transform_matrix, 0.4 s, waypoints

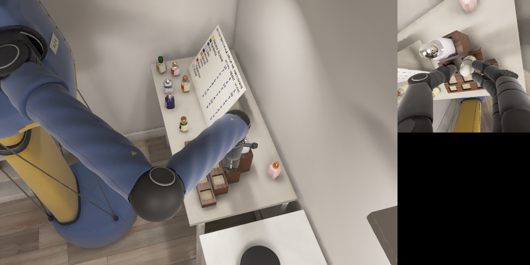R 710 -370 176, 13 23 -96, -38 -89 -26, 34, tips 0 -28 177, 15 27 178, -15 30 178. Base. Camera 383 -1058 1456, 14 54 -83, 97 -25 1
matrix: 0.914 -0.384 0.130 0.710 -0.405 -0.885 0.230 -0.370 0.027 -0.262 -0.965 0.176; gripper: 0.034; thumb: 0.000 -0.028 0.177; index: 0.015 0.027 0.178; middle: -0.015 0.030 0.178
base: 0.000 0.000 0.000

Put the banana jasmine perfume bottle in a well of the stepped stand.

matrix: 0.914 -0.384 0.130 0.709 -0.405 -0.885 0.230 -0.370 0.026 -0.262 -0.965 0.185; gripper: 0.033; middle: -0.015 0.028 0.178
